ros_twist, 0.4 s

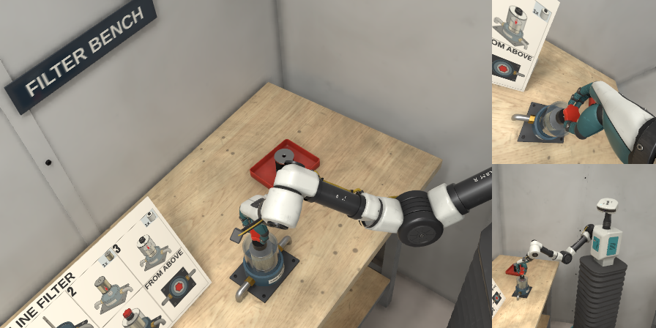R 636 -127 180, 0 0 -100, 63 -77 0, 31, tips 15 22 124, 24 68 125, 6 70 126, -10 43 56, -22 42 51. Base. Camera 454 576 1254, 16 -64 -75, -99 -11 -12

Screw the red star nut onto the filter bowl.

twist: {linear: {x: -0.001, y: 0.004, z: -0.015}, angular: {x: 0.00, y: 0.00, z: 0.00}}
gripper: {position: 0.017}
thumb: {thumb_x: 0.000, thumb_y: 0.000, thumb_z: 0.000}
index: {index_x: 0.000, index_y: 0.000, index_z: 0.000}
middle: {middle_x: 0.000, middle_y: 0.000, middle_z: 0.000}
ring: {ring_x: 0.000, ring_y: 0.000, ring_z: 0.000}
little: {little_x: 0.000, little_y: 0.000, little_z: 0.000}
cmd_vel: {linear: {x: 0.000, y: 0.000}, angular: {z: 0.000}}
